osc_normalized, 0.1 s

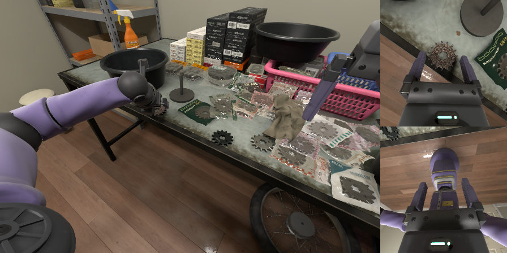R 376 -33 213, 0 0 -100, 0 -100 0, 68. L 452 380 32, 58 34 -74, 51 -86 0, 68. Camera 162 48 329, 61 40 -68, 55 -83 0

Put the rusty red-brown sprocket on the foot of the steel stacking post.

[0.000, 0.000, 0.000, 0.000, 0.000, 0.000, -1.00, -0.001, 0.000, -0.030, 0.000, 0.000, 0.000, -1.00]
